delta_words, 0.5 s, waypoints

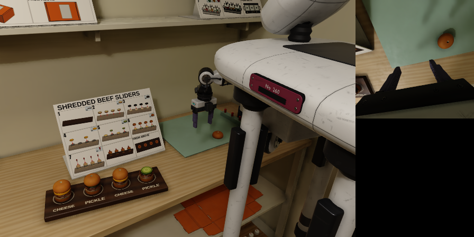R 126 546 1087, -1 100 -1, 85 1 53, 74. Base. Camera 673, 1 43 90, 100 -2 0

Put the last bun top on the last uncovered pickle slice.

R right 76 down 20 away 70 tipaway 1 ccw 1 close 2 B500500500
